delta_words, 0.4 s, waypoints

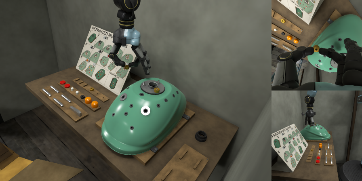R -11 398 767, 5 100 0, 99 -5 -15, 13, tips 0 -20 158, 30 96 176, 0 16 160, -30 95 177. Base. Camera 626, 4 57 82, 100 -7 0

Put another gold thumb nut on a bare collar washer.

R right 103 up 24 near 57 ccw 5 close 13t500505497i500500500m500492496r500500499 B500500500
